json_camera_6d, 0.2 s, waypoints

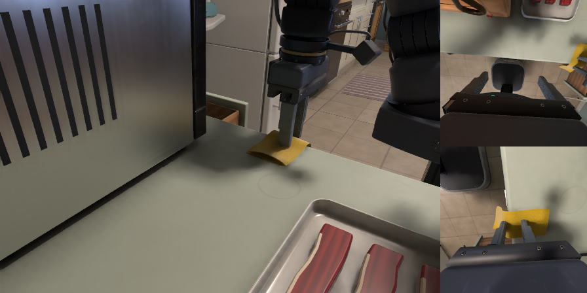R 115 -21 519, -3 88 47, -57 37 -73, 32. L 346 -84 316, -2 87 50, -82 -29 48, 110. Camera 1130, 2 -87 -49
{"right": {"position": [0.115, -0.021, 0.519], "rotation": [0.822, 0.294, -0.487, -0.568, 0.373, -0.734], "gripper": 0.032}, "left": {"position": [0.346, -0.084, 0.316], "rotation": [-0.565, 0.400, -0.722, -0.825, -0.293, 0.484], "gripper": 0.110}}

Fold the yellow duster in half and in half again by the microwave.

{"right": {"position": [0.117, -0.019, 0.525], "rotation": [0.822, 0.296, -0.486, -0.558, 0.254, -0.790], "gripper": 0.032}, "left": {"position": [0.346, -0.084, 0.316], "rotation": [-0.565, 0.398, -0.722, -0.825, -0.293, 0.484], "gripper": 0.110}}
